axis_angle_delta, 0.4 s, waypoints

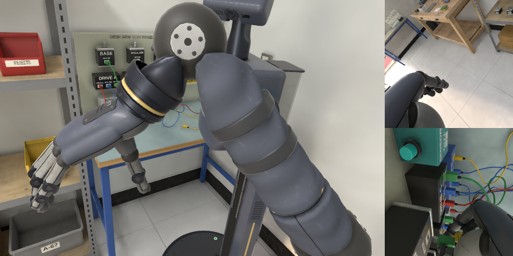R 186 -751 329, 98 -20 -7, -5 9 -99, 2, tips 16 35 124, 16 58 126, 7 46 62, -10 43 56, -22 42 51. L 389 470 432, 0 0 -100, -100 0 0, 96, tips 15 12 123, 21 -106 124, 4 -106 125, -13 -107 122, -28 -104 102. Base. Camera 331 745 666, -19 -87 -46, -98 17 9

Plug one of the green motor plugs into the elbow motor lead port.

right position: 0.4 -1.3 -0.1; rotation: 0.62 0.43 0.65 3.8; gripper: 0.0; thumb: 0.1 1.3 -0.4; index: 0.2 -1.3 -0.5; middle: 0.0 0.0 0.0; ring: 0.0 -0.1 -0.1; little: 0.0 0.0 0.0
left position: 0.0 0.0 0.0
base: 0.0 0.0 0.0
